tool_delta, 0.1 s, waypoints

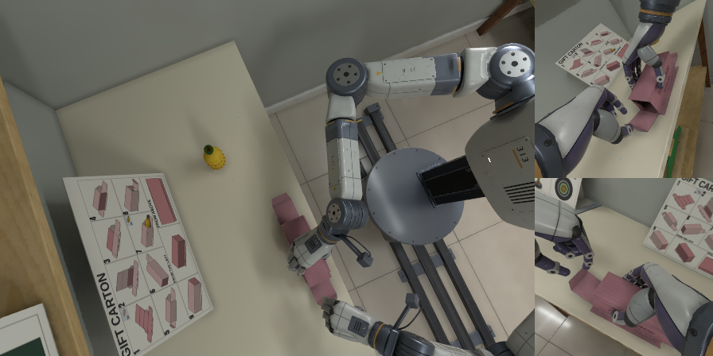R 123 928 -79, 16 94 -30, -88 -1 -48, 63, tips 16 12 124, 21 91 128, 4 88 125, -12 88 121, -28 90 108. L 170 906 -175, -22 97 12, 91 25 -34, 12, tips 15 -28 124, 15 -65 125, 7 -44 74, -10 -40 66, -21 -39 60. Camera 989, 0 99 16, 100 0 0

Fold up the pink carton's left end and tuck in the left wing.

R499500502501501501485t500516498i500500501m500489499r499499500l500500500 L497504500508500493501t500500500i500500500m500500500r500500500l500500499
